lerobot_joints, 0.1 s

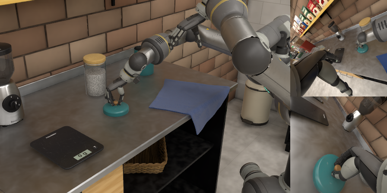R joints -39 146 61 82 76 -50 57, 829 -173 434, 0 0 -100, 100 0 0, 15, tips 13 22 105, 18 48 106, 3 50 105, -10 43 103, -24 52 92. L joints 158 22 -75 102 92 -105 81, 577 -9 734, 0 0 -100, -100 0 0, 81, tips 13 10 103, 18 -89 104, 3 -90 105, -11 -90 102, -24 -88 86. Torso joints 124. Camera 794 1092 1093, -6 -89 -45, -100 7 1
{"right_j1.pos": -39.2, "right_j2.pos": 145.6, "right_j3.pos": 61.1, "right_j4.pos": 82.0, "right_j5.pos": 76.4, "right_j6.pos": -49.5, "right_j7.pos": 56.8, "right_grip.pos": 18, "right_thumb_x.pos": 12.6, "right_thumb_y.pos": 21.5, "right_thumb_z.pos": 104.5, "right_index_x.pos": 17.6, "right_index_y.pos": 47.6, "right_index_z.pos": 105.6, "right_middle_x.pos": 3.4, "right_middle_y.pos": 50.4, "right_middle_z.pos": 105.1, "right_ring_x.pos": -10.5, "right_ring_y.pos": 42.6, "right_ring_z.pos": 102.6, "right_little_x.pos": -23.7, "right_little_y.pos": 51.7, "right_little_z.pos": 91.5, "left_j1.pos": 158.1, "left_j2.pos": 21.7, "left_j3.pos": -74.6, "left_j4.pos": 102.2, "left_j5.pos": 91.7, "left_j6.pos": -104.8, "left_j7.pos": 80.5, "left_grip.pos": 100, "left_thumb_x.pos": 12.6, "left_thumb_y.pos": 10.3, "left_thumb_z.pos": 103.3, "left_index_x.pos": 17.7, "left_index_y.pos": -89.0, "left_index_z.pos": 104.3, "left_middle_x.pos": 3.4, "left_middle_y.pos": -89.5, "left_middle_z.pos": 105.3, "left_ring_x.pos": -10.5, "left_ring_y.pos": -90.1, "left_ring_z.pos": 102.1, "left_little_x.pos": -23.6, "left_little_y.pos": -87.9, "left_little_z.pos": 85.7, "t1.pos": 123.9}

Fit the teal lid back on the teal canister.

{"right_j1.pos": -39.2, "right_j2.pos": 145.6, "right_j3.pos": 61.1, "right_j4.pos": 82.0, "right_j5.pos": 76.4, "right_j6.pos": -49.5, "right_j7.pos": 56.8, "right_grip.pos": 11, "right_thumb_x.pos": 12.6, "right_thumb_y.pos": 27.5, "right_thumb_z.pos": 103.5, "right_index_x.pos": 17.6, "right_index_y.pos": 45.6, "right_index_z.pos": 104.6, "right_middle_x.pos": 3.5, "right_middle_y.pos": 50.2, "right_middle_z.pos": 104.8, "right_ring_x.pos": -10.4, "right_ring_y.pos": 43.6, "right_ring_z.pos": 102.6, "right_little_x.pos": -22.6, "right_little_y.pos": 45.7, "right_little_z.pos": 91.5, "left_j1.pos": 158.1, "left_j2.pos": 21.8, "left_j3.pos": -74.6, "left_j4.pos": 102.2, "left_j5.pos": 91.7, "left_j6.pos": -104.8, "left_j7.pos": 80.5, "left_grip.pos": 100, "left_thumb_x.pos": 12.6, "left_thumb_y.pos": 10.3, "left_thumb_z.pos": 103.3, "left_index_x.pos": 17.7, "left_index_y.pos": -89.0, "left_index_z.pos": 104.3, "left_middle_x.pos": 3.4, "left_middle_y.pos": -89.5, "left_middle_z.pos": 105.3, "left_ring_x.pos": -10.5, "left_ring_y.pos": -90.1, "left_ring_z.pos": 102.1, "left_little_x.pos": -23.6, "left_little_y.pos": -87.9, "left_little_z.pos": 85.7, "t1.pos": 123.9}
